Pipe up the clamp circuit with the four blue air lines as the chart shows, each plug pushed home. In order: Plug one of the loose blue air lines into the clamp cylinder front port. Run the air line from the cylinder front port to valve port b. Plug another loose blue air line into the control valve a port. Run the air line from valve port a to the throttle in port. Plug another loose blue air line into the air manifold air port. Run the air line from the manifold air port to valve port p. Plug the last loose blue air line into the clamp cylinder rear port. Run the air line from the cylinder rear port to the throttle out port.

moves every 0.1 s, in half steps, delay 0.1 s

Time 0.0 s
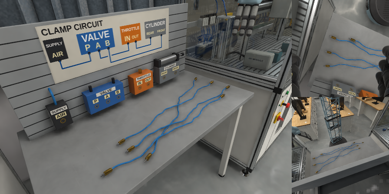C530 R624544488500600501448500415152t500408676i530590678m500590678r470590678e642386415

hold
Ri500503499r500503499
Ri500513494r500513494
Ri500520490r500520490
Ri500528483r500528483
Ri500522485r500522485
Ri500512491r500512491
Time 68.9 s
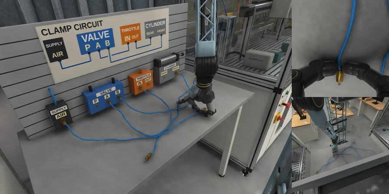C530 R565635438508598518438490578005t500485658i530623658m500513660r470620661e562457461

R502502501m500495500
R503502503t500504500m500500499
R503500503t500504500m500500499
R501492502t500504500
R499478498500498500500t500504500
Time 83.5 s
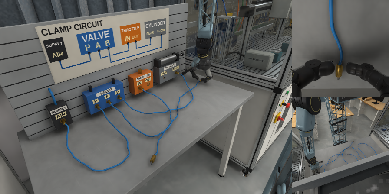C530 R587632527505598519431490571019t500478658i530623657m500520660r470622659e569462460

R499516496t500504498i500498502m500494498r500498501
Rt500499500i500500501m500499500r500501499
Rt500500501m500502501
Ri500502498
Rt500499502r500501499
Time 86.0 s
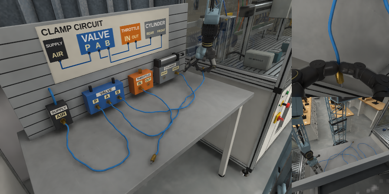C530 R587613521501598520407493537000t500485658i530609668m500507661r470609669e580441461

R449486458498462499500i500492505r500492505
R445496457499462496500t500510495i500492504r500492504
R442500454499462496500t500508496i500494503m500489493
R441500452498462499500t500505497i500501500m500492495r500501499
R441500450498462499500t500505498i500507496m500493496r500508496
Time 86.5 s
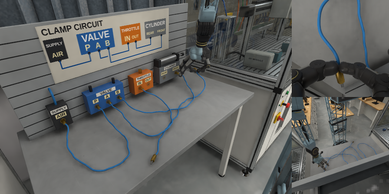C530 R573610510497598519400496503000t500485659i530598674m500507661r470598675e579433461

R443502451498462499500i500510494r500511494
R440502456498462499500i500509494r500510494
R438506465499462498500i500507496r500507496
R435512474499462498500t500505497i500505497r500505497
R433520481497462497500i500503498r500503498
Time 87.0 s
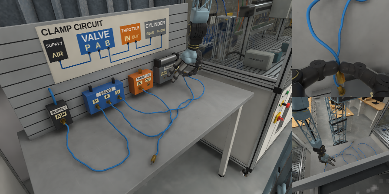C530 R558611500493598516405498469000t500485659i530611667m500508662r470611667e572431461

R433524492497462497500i500502499
R438528501499462498500r500501499
R444530507499462498500
R455528510499466498500
R466520512499472498500
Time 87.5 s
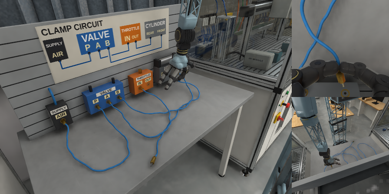C530 R542618499490599511421499439000t500485659i530614666m500508662r470613666e563437462

R481510507500484500500
Ri500499500m500491495r500499501
Rt500506496i500498501m500491494r500497502
Ri500495503m500490494r500493505
R499498502500502500500i500492505m500491494r500492505
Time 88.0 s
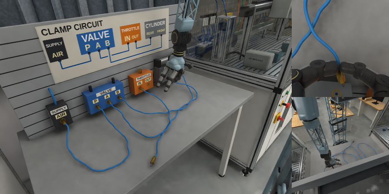C530 R539620500490599510427500431000t500485659i530612667m500508662r470612667e561441462

R493500519500510500500t500505497i500492505m500493495r500492505e477502500
R488500532500518500500r500496502e466508499
R487502528500516500500m500492495e475508499
Ri500498501m500491495r500499501e489504499
Rt500506497i500497502r500497501
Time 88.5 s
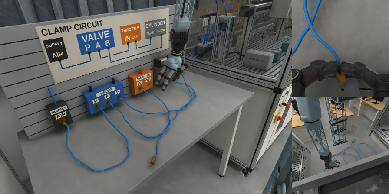C530 R537620505491599511421499438000t500485659i530604672m500508662r470603672e557443462

R502498499502500499500i500495503r500495503
Ri500494503r500494503
Ri500496502r500495502
Ri500497501r500496502
Ri500497501
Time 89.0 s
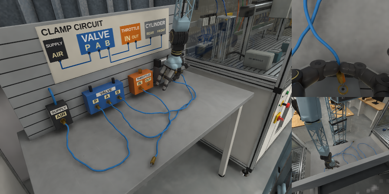C530 R537620505491599512421500438000t500486659i530598675m500508662r470596675e557442462

R499500502
R495500505r500499500
R491500507
R491500507t500505497m500492495
R491502507i500504498r500505498
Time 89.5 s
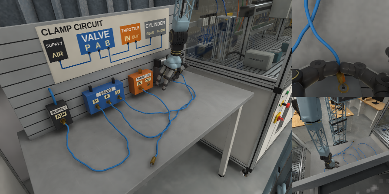C530 R536620506491599512421500438000t500486659i530595676m500508662r470594676e556443462

R491504507i500507497r500507497
R492504508i500508496r500508496
R494502508i500506497r500506497
R494496502500498500500
R493494496501496502500
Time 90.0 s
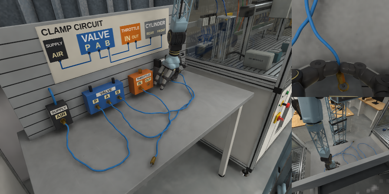C530 R534621508491599512421500438000t500486659i530603672m500508662r470603672e555445461

R491492496502494501500i500501499
R489494497502492501500
R488494495502492501500m500491495
R488494495502492501500t500506496m500490494
R485494506503488503500
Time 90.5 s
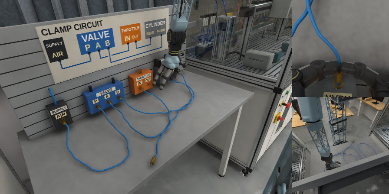C530 R532620507489599513425500434000t500485659i530604671m500508662r470604672e555443462

R480496518505486503500t500507496m500489493
R479496522503488503500m500488493
R475494523t500508495i500499501m500487492r500499500
R479494520t500509495i500498501m500487492r500498501
R483494515t500510494i500497502m500486491r500498501
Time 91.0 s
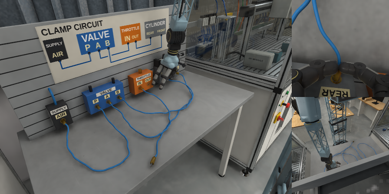C530 R530619509487598513430500429000t500485659i530604671m500507661r470604672e558444462

R493496504i500497502r500497502
R504498491t500511493i500496502m500485490r500496502
R505498488i500496502m500484490r500496502
Ri500496502r500496502
Ri500496502r500496502
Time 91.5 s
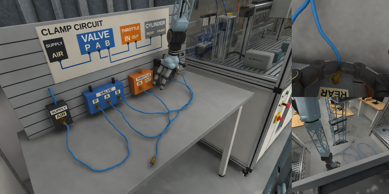C530 R530619508486598514430500428000t500485660i530599674m500507661r470599674e559443462

Rt500512493
Rt500511493
Rt500506495i500506497m500492493r500506497
R503500495t500497499i500517491m500506497r500517490
Rt500491499i500526483m500515499
R507496494t500489499i500522484m500517500r500516489
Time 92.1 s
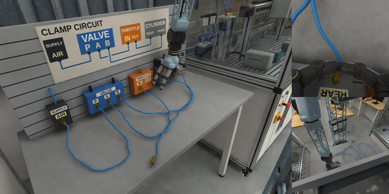C530 R531619508486598513430500428002t500484659i530607670m500509659r470606670e559443462

R509484493i500513490r500514490
R509472487500498500500t500496499m500505500
R507456467500490500500t500499500r500507494
R503448443499478498500
R494456419498468499500
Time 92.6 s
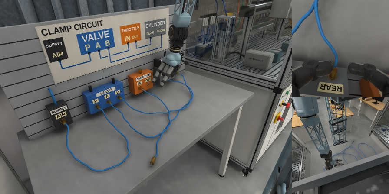C530 R532614504486598513433500426026t500474657i530625657m500524660r470623659e561437462

R483474401496462499500
R476492390496460499500
R473498387496460499500
R472500383496460499500
R470498386496460499500
